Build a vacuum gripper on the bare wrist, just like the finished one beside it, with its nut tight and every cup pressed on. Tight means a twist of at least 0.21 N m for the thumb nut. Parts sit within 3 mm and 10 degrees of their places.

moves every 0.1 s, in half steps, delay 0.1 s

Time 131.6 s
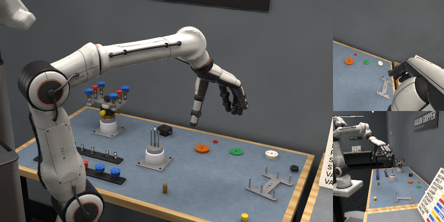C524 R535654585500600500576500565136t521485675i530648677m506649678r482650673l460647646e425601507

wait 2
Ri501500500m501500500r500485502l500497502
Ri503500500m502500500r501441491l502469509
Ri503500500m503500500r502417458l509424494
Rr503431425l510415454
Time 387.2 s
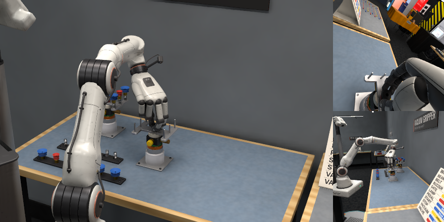C524 R488690643501600500551500414020t521544676i533586678m509585678r486561579l469560572e448618567

Rt502509498i499496499m500497499
Rt500501500i500499500m500499500
Rt500499500i500501500m500501500
Rt500499500i500502500m500502500
Rt501499500i500502500m500503500
Rt501498500i500503500m500503500
Rt501495500i500507500m500507500r500499502l500499502
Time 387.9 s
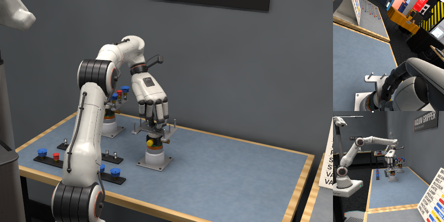C524 R488690643501600500551500414026t520541677i533588679m509588678r486561579l469560572e448618567

Rr500497509l501497507
Rt501499500i500504500r500499507l500498505
R500498498r500499504l501498508
R500494498500496500500r500500503
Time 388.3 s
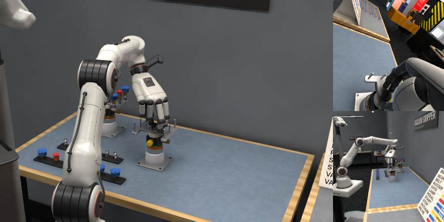C524 R489690643500600500551500414036t521537677i533594678m509594678r486558586l469557577e448618567

R501486496500484500500t500501500l501499506
R501482496500464500500r500500503l500500503
R499486496500438500500r500500503l500500502
R500494498500418500500r500500503
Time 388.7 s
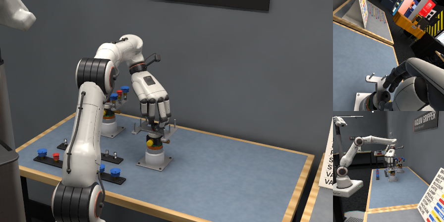C524 R489688643500600500562500422035t521538677i533594678m509594678r486558590l470556584e447615564

R500496498502408500500
R500496498502404500500r500499502
R499496496502402500500
R501498496504402499500
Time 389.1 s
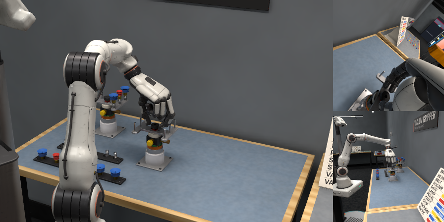C524 R489688643500600499598500478034t521539677i533595678m508592677r486558593l469556585e442605545

R501498496504404501500
R499496496504408501500
R499496496504424499500
R501498496504438499500
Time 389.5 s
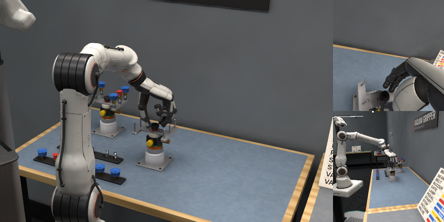C524 R489688643500600498584501555034t521539677i533595678m509594678r486557594l470556585e440600523

R501498496504446501500
R503498495504448501500
R501496496502452502500
R502496498502456502500
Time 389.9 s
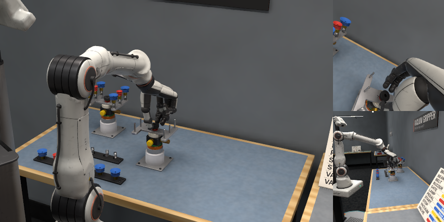C524 R489688643500600499558501582034t521539677i533595678m509594678r486557594l470556585e440600519

R502496500502456502500
R502498498502456502500
R502500498502456502500
R502500498500454502500
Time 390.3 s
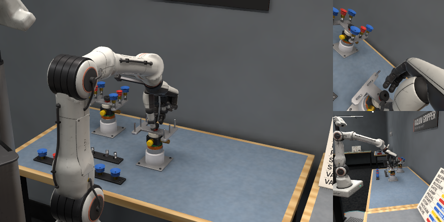C524 R489688643501600499523500597034t521539677i533595678m509594678r486557594l470556585e441600520

R502500500500454502500
R502498500501450504500
R502498498501444504500
R502498498500438502500
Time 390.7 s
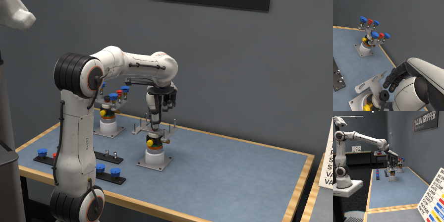C524 R489688643501600500486501599034t521539677i533595678m509594678r486557594l470556585e446601526

R500502500500438502500
R502510498499450504500
R501516496499464504500
R501510496498482502500
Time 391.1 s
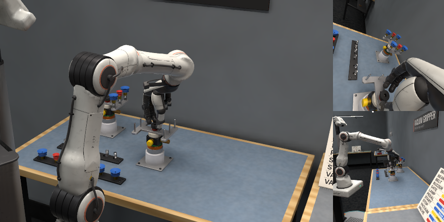C524 R489689643501600500450500587034t521539677i533595678m509594678r486557594l470556585e452603534

R500502498
R500498498500500502500
hold
hold
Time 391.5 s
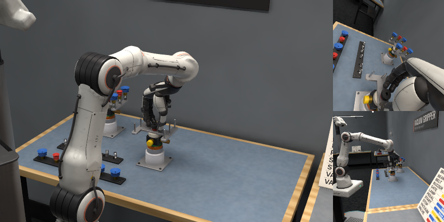C524 R489690643500600500443500582034t521539677i533595678m509594678r486557594l470556585e454604536

Rt500504500i500495500m500496500
Rt500505500i500494500m500495500
Rt500505500i500493499m500495500
Rt500504500i500493499m500495500
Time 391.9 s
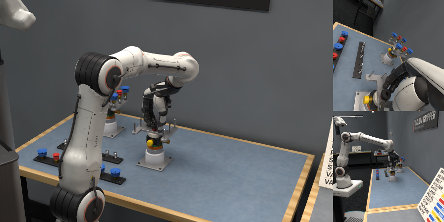C524 R489690643500600500443500583026t521543677i533590679m509590678r486557594l470556585e454604536

Rt500499500i500498500m500495500
Rt500499500m500495500
Rt500503499i500497499m500499499
Rt501514496i499492497m500495497r500500498l500500498
Rt502524493i498487496m500490495r500500496l501500496
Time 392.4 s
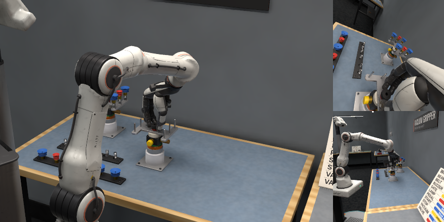C524 R489690643500600500444500583022t522544676i534588678m509586678r486557593l470556584e454604536

Rt502521494i498489496m500491496r500500496l501501496
Rt501519495i498489497r500500496l501501496
Rr500500496l501501496
Rr500500496
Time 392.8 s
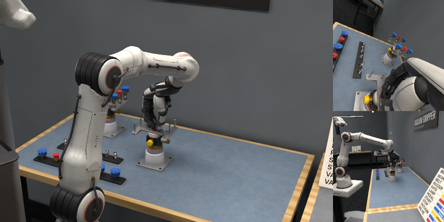C524 R489690643500600500444500583020t522545676i534587678m509585677r486557588l470557579e454604536

Rr500501496l500501497
Rr499501496l500500497
R500498498500502500500r499501496l500501497
R499498496500512500500
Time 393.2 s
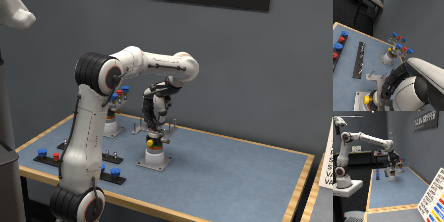C524 R489690643500600500444500583020t521545676i534587678m509585677r486558583l470558575e454604536

R499498496500522500500m499492497r500502497l500501498
R500498498500534500500t503520494m499491497l499501498
R502498498500542498500t504523493i498488496m499490496r500502498
R502498498502546498500t504526491i498486495m499489495r499502499
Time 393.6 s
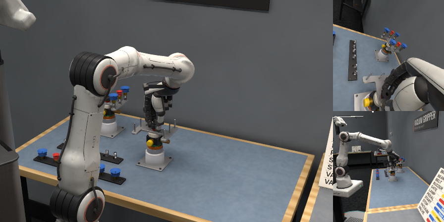C524 R489690643499600499462500592020t521545676i534587678m509585677r486560580l469559572e451603533

R502498498502544498500t504528491i497485495m500488495
R502496498502532498500
R502496498502522498500
hold
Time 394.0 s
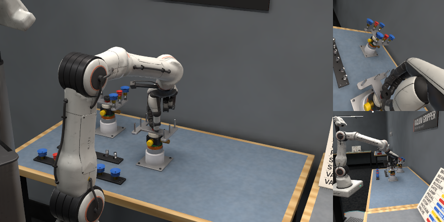C524 R489690643499600500491500600019t521545676i534587678m509585677r485561579l468559572e445601525

R500498500500504500500
hold
hold
R500496500502508498500
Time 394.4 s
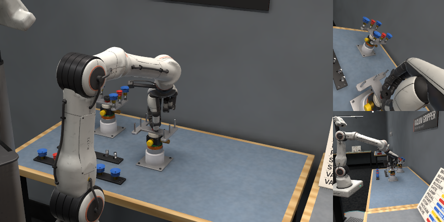C524 R489690643499600500493500600019t521545676i534587678m509585677r485561579l468559572e445601525

R500496500500520498500
R500498500500532500500
R500498498500540500500
R500498498500544498500
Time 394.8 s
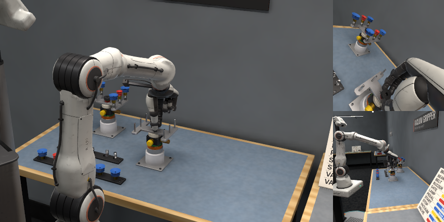C524 R489690643499600500511501599019t521545677i534586678m509585677r485561579l468559572e443600523

R500498500500544498500
R500498500502536498500
R502498500502526498500
R502498500500514498500
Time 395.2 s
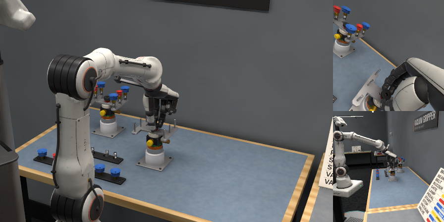C524 R489690643499600500541500591019t521545677i534586678m509584677r485561579l468559572e440600519

Rt505529490m499489495
hold
R502498500500500500500
hold
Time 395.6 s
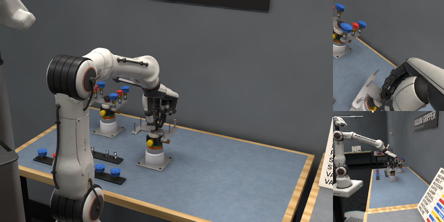C524 R489690643500600500543500590019t521545677i534586678m509584677r485561579l468559572e440600519

R502496500500506500500
R500494500500514500500
R500494500500512500500
hold
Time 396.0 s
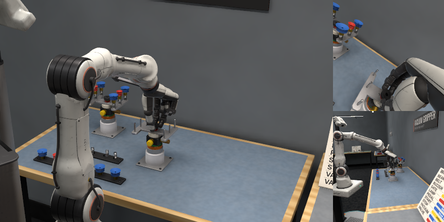C524 R489690643499600500549500587019t521545677i534586678m509584677r485561579l468559572e440600519

hold
R502494500500506500500
R502494500500514500500
R500496500500524498500
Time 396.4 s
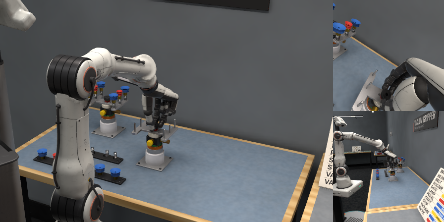C524 R489690643499600500554501584019t521545677i534586678m509584677r485561579l468559572e440600519

R500496500500532498500
R500496500500534500500
R500496502500532500500
R500496502500526498500
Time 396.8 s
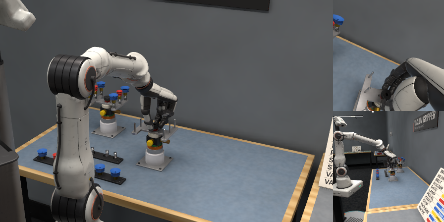C524 R489690643499600500571500571019t521545677i534586678m509584677r485561579l468559572e440600519

R500494502500518498500
R500494502500510500500
hold
Rt507529490m499490496
